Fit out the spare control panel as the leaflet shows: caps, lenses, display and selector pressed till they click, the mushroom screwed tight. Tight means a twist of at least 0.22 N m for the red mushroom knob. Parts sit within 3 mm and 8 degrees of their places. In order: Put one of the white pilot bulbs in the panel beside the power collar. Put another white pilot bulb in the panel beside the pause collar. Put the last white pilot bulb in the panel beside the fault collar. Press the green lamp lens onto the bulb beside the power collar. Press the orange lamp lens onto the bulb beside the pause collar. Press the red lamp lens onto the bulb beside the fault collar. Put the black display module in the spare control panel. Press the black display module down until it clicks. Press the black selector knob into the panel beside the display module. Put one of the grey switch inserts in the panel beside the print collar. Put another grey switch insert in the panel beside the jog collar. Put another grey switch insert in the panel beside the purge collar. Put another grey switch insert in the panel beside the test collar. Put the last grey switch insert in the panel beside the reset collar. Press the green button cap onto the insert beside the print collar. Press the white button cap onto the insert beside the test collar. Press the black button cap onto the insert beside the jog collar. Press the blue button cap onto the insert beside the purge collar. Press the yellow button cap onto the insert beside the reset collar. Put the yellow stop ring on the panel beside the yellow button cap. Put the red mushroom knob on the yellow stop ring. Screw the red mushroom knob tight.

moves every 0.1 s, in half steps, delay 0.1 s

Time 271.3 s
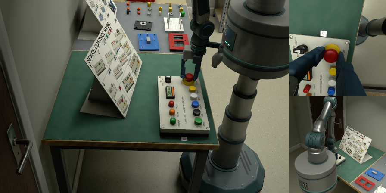C540 R560712535501600501593500462038e549553529

R488498487499610502500
R484498488499610502500
R483498493499612502500
R480498496499612502500
R479498500501612504500
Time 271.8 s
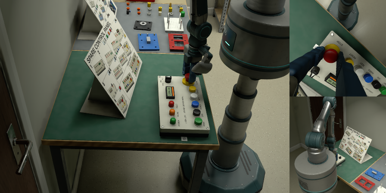C540 R556712532501600500521500402038e549552528

R480498504501610504500
R480498508501610502500
R481498512502610501500
R484498515503610503500
R487498519503610503500
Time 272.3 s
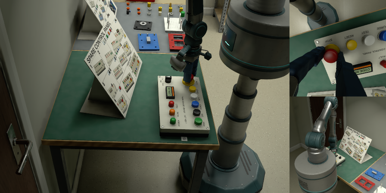C540 R552712533501600499439500421038e548552531

R490498522502610501500
R492498523502610499500
R497498524504610499500
R501498525504610499500
R505498524504610499500
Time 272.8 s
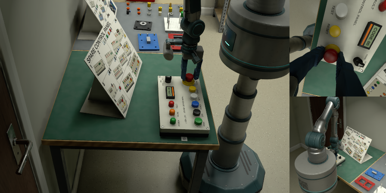C540 R550712537500600499400500506038e546552535

R509498522504602499500
R507498517502568499500
hold
hold
hold
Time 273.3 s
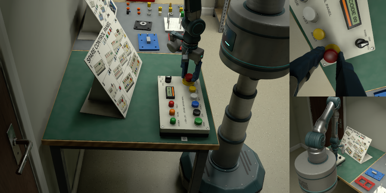C540 R551712539499600499421500561038e545553537

R502498506501498498515
R500498506501496498509
R497498505500488500500
R494498500500472500500
R495498491500436500500
R495498483500404500500
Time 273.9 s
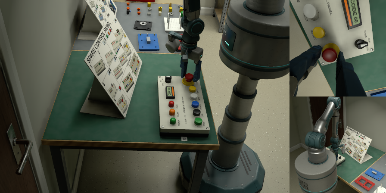C540 R550712540500600500416500554047e545553537

R498498480500386500500
R502498479500382500500
R506498479498380501500
R511498480498380501500
R516496485500380500500
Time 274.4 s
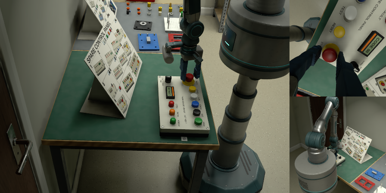C540 R550712534500600500411500454047e548552532

R519496488500382500500
R522498491498382501500
R524498495498382501500
R525498501500380500500
R522498504500380500500
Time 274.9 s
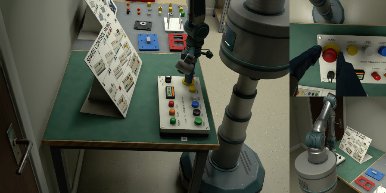C540 R554712531500600500484500401047e549553528

R524498510499382498500
R521498515499382498500
R518498518500382500500
R515498521500380500500
R511498522500382500500
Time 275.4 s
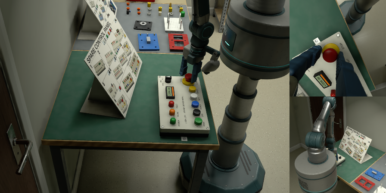C540 R560712534500600500583500444047e549553528

R507498525500382500500
R504498526500382500500
R497498526500380500500
R492498523500380500500
R489498520500382500500
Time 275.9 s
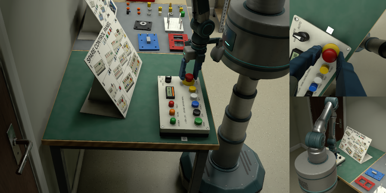C540 R560712539500600500590500544047e546554533

R484498515500382500500
R483498512501388502500
R489498505501426502500
R496498499500470500460
R501498496500496500460
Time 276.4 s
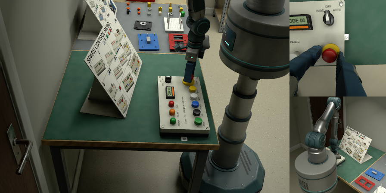C540 R557712542500600500529500596047e545553537

R501498498500502500460
hold
R501498502500500500490
R501496504500500500490
R501498504500500500490
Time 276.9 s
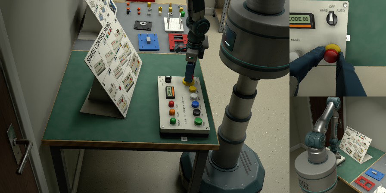C540 R556712541500600500527500596037e545553536

hold
hold
hold
hold
R508498500500544500500
R513498496500588500500
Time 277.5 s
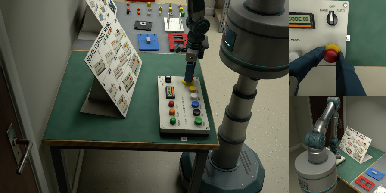C540 R557712541500600500536500593037e545553536

R517498493500612500500
R514498490500612500500
R511498488500612500500
R508498485500612500500
R504498484500612500500
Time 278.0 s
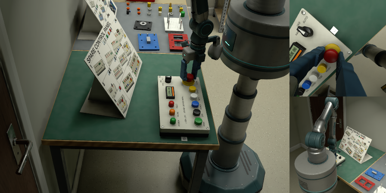C540 R560712538500600500597500523037e547554531

R501498483500612500500
R497498484498612501500
R493498485498612501500
R490498486498612501500
R488498489499612502500
